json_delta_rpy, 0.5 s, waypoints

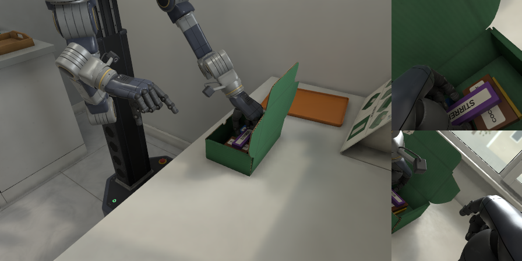R 396 -247 194, 40 15 -91, 85 31 42, 72, tips 15 -12 123, 15 106 123, 6 44 74, -10 40 66, -22 39 60. L 542 -11 48, 0 0 -100, -100 -2 0, 22, tips 15 -21 124, 15 -73 125, 7 -43 74, -10 -40 66, -22 -39 60. Base. Camera 853 -662 565, -51 64 -57, 80 60 -4

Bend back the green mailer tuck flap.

{"right": {"position": {"x": 41.2, "y": 58.9, "z": 63.1}, "rotation": {"roll": -2.2, "pitch": 7.2, "yaw": -3.3}, "grip": 0.41, "thumb": {"thumb_x": 0.1, "thumb_y": 23.0, "thumb_z": 2.1}, "index": {"index_x": -0.8, "index_y": -26.6, "index_z": 2.1}, "middle": {"middle_x": 0.0, "middle_y": 0.0, "middle_z": -0.1}, "ring": {"ring_x": 0.6, "ring_y": 0.0, "ring_z": 0.8}, "little": {"little_x": 0.2, "little_y": 0.1, "little_z": 0.0}}, "left": {"position": {"x": -5.3, "y": 17.3, "z": 59.5}, "rotation": {"roll": -1.7, "pitch": -0.1, "yaw": 0.0}, "grip": 0.33, "thumb": {"thumb_x": 0.0, "thumb_y": 6.0, "thumb_z": 0.0}, "index": {"index_x": 0.0, "index_y": -6.0, "index_z": 0.0}, "middle": {"middle_x": 0.0, "middle_y": 0.2, "middle_z": -0.3}, "ring": {"ring_x": -0.1, "ring_y": 0.0, "ring_z": 0.1}, "little": {"little_x": 0.2, "little_y": 0.1, "little_z": 0.0}}}
